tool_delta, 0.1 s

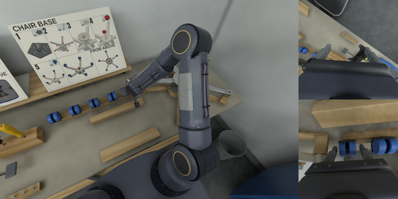R -123 656 520, -26 79 55, -90 0 -43, 72. L -492 424 -22, 0 100 0, -58 0 -81, 110. Base. Camera 1507, 0 82 57, 100 0 0

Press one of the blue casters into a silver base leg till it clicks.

R500500521500500500500 L500500500 B500500500
